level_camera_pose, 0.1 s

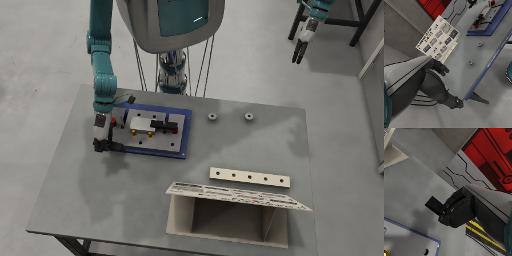R -260 1044 604, 0 100 0, -25 0 -97, 23, tips 16 28 124, 21 65 125, 5 66 125. L 448 921 956, 1 100 0, 41 0 91, 83, tips 15 2 125, 21 -95 126, 4 -96 125. Base. Camera 1180, 3 84 54, 100 -4 0
R435761401500600500475500403023t500500500i500500500m500500500 L612730489501600500541500591083t500500500i500500500m500500500 B500500500

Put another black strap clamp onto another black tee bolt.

R436761409500600500478500402009t501515496i500489497m500497499 L612730489501600500541500591082
